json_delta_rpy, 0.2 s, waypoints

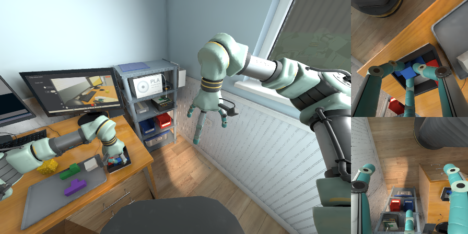R 433 -131 315, 0 0 -100, 0 100 0, 142, tips 0 -82 147, 71 41 147, -71 41 147. L 476 264 57, 1 2 -100, -44 90 1, 21, tips 0 16 145, 18 -9 145, -18 -9 145. Base. Camera 113 -5 612, 79 -5 -62, -7 -100 0

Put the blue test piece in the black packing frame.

{"right": {"position": {"x": -0.2, "y": 0.1, "z": 0.1}, "rotation": {"roll": 0.0, "pitch": -0.1, "yaw": 0.0}}, "left": {"position": {"x": -0.3, "y": -0.2, "z": 0.1}, "grip": 0.05, "thumb": {"thumb_x": 0.0, "thumb_y": -2.0, "thumb_z": -1.0}, "index": {"index_x": -7.0, "index_y": 2.0, "index_z": -2.0}, "middle": {"middle_x": 7.0, "middle_y": 2.0, "middle_z": -2.0}}}
